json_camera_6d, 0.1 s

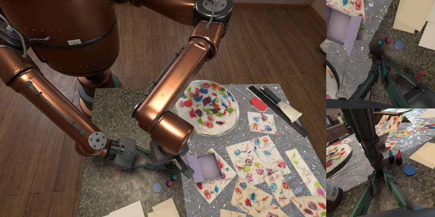R -14 208 643, 81 37 45, -11 86 -50, 19. L 4 188 607, -8 50 87, -93 27 -24, 5. Camera 684, 7 -50 -87
{"right": {"position": [-0.014, 0.208, 0.643], "rotation": [0.572, -0.358, -0.738, -0.108, 0.859, -0.501], "gripper": 0.019}, "left": {"position": [0.004, 0.188, 0.607], "rotation": [0.354, 0.825, -0.442, -0.932, 0.272, -0.238], "gripper": 0.005}}

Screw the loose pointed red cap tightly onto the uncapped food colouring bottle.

{"right": {"position": [-0.013, 0.208, 0.643], "rotation": [0.571, -0.359, -0.738, -0.108, 0.859, -0.501], "gripper": 0.000}, "left": {"position": [0.004, 0.187, 0.608], "rotation": [-0.181, 0.848, -0.498, -0.981, -0.194, 0.025], "gripper": 0.000}}
